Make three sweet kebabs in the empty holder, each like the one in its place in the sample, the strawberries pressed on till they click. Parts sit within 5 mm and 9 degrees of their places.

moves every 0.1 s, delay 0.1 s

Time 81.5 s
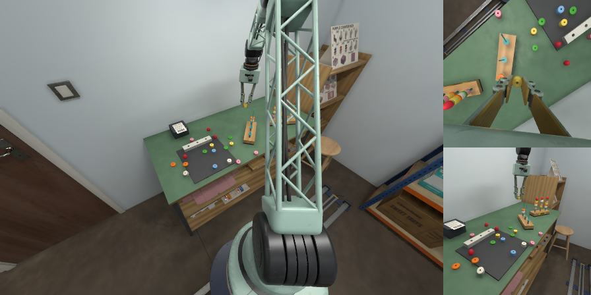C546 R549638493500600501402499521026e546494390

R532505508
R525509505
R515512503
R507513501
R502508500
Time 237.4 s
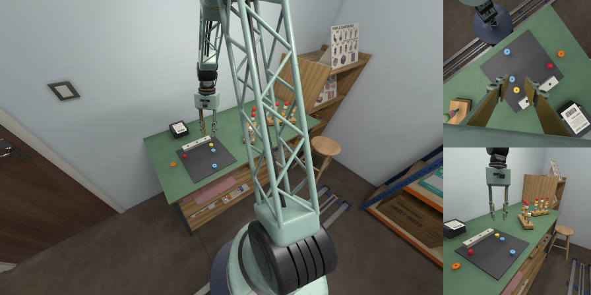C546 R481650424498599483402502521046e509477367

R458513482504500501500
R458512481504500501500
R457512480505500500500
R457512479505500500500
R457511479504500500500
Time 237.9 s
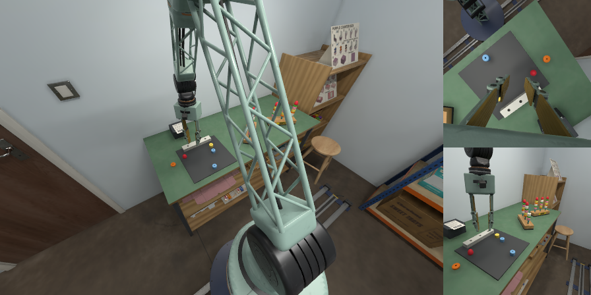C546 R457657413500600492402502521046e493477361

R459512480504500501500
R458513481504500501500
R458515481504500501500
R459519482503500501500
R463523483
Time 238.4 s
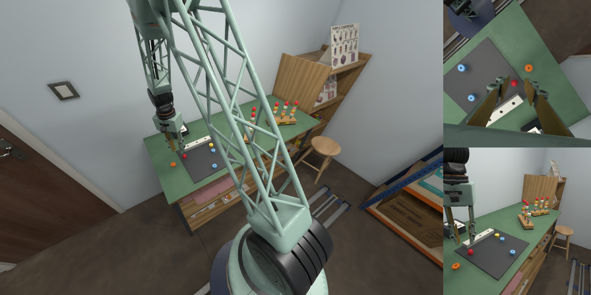C546 R435665402501600500402501522046e476480354

R474531489
R485537493
R494536497
R499531499
R501524500
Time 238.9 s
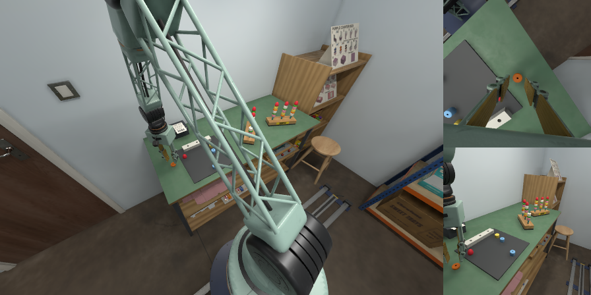C546 R424682397501600500402501522046e461492357

R500517500
R500508500
hold
hold
hold
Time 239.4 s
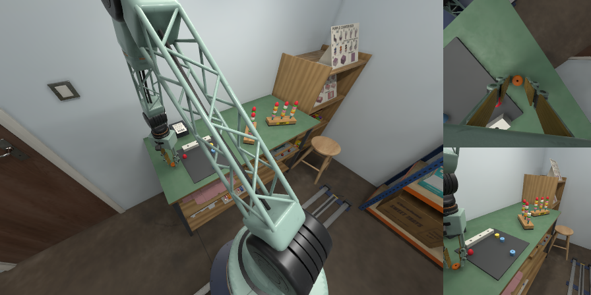C546 R424688397500600500402500522046e458497360

hold
R500503501
R500506502
R500507502
R500505501
R500503500
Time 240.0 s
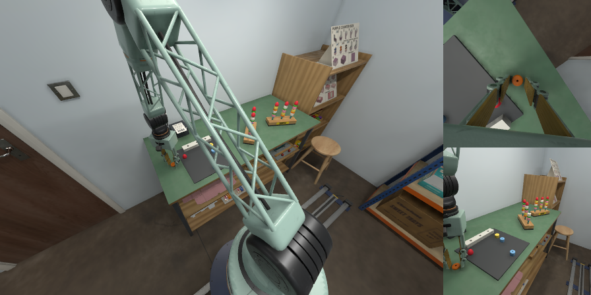C546 R424690398500600500402500522046e458498362

R499502500
hold
R500501500
hold
R500500500500500500480
hold
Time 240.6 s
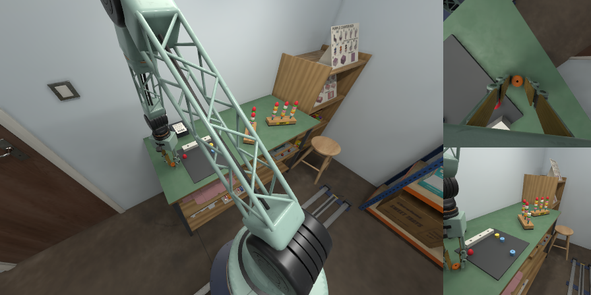C546 R424691398500600500402500522046e457499362

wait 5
R500500500500500500504
hold
hold
hold
hold
R500498500
R500495500
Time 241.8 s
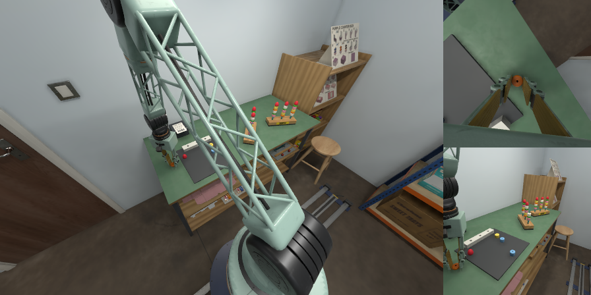C546 R424691398500600500402500522033e457499362

R500490500
R500487500
R501484500
R501482500
R501475500
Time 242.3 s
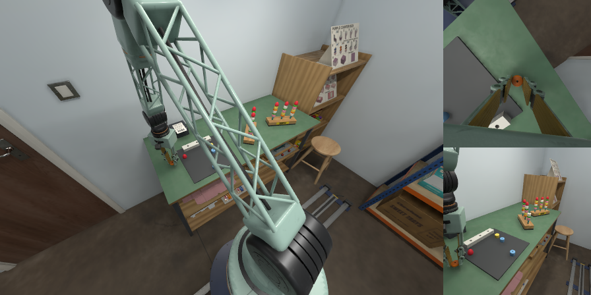C546 R424686398500600500402500522033e459495359

R504468502
R514466506500500499500
R525468510
R535476515
R542484518
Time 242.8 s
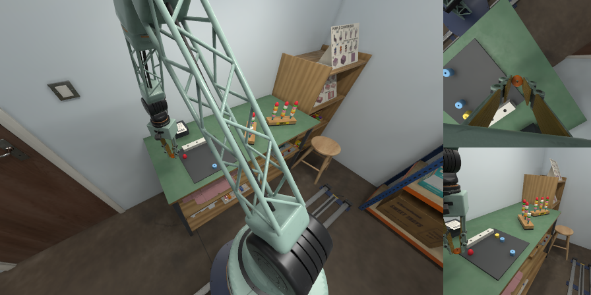C546 R430670400500600501402500521033e470484354

R543490519
R542490519
R542489519
R542488519
R542487519
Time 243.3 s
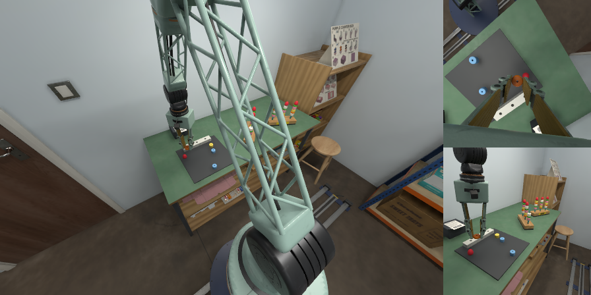C546 R453662411499600500402499521033e487477358

R542487519
R542488518
R542488518
R542488518
R541489518
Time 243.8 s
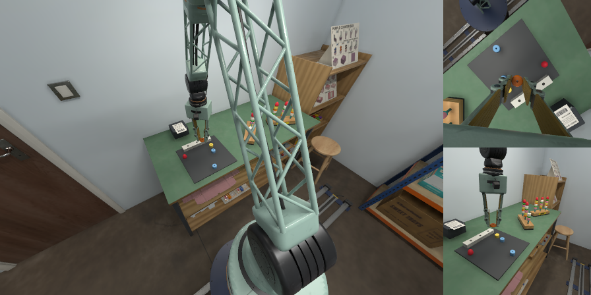C546 R476655421499600500402499522033e503473360

R542489518
R542489519
R542489519
R541489519
R541488518
